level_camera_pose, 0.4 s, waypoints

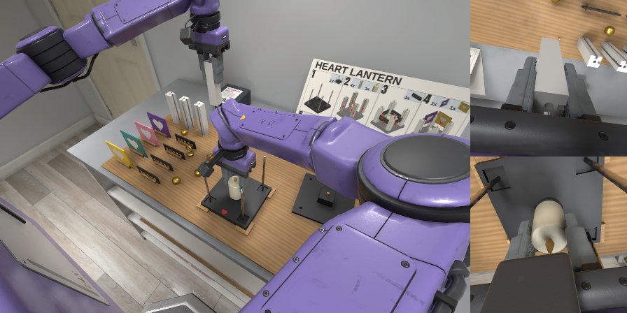R -22 497 372, 0 100 0, 84 0 -54, 38. L -76 297 588, 0 100 0, -84 0 54, 30. Base. Camera 580, -4 73 69, 100 5 0
R495624343500600500584500446038 L481574397500600500416500554030 B500500500

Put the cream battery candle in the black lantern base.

R495627343500600500584500445029 L481574397500600500415500553000
